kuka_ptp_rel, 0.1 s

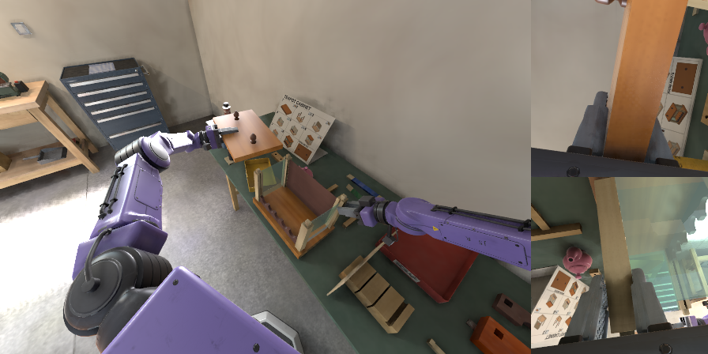R joints 120 24 33 98 20 -17 -84, 567 -32 209, 27 67 -69, -93 38 0, 27. L joints 101 51 15 43 97 -93 -5, 653 499 298, 73 -68 0, 0 0 -100, 27. Torso joints 833. Base. Camera 120 40 749, 59 34 -73, 50 -87 0

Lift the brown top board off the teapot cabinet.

R: PTP_REL {A1 -0.25, A2 0.13, A3 0.25, A4 -0.05, A5 -0.01, A6 0.14, A7 -0.15}
R: GRIP(0.0)
L: PTP_REL {A1 -0.10, A2 -0.03, A3 0.05, A4 -0.11, A5 0.03, A6 -0.03, A7 0.06}
L: GRIP(0.0)
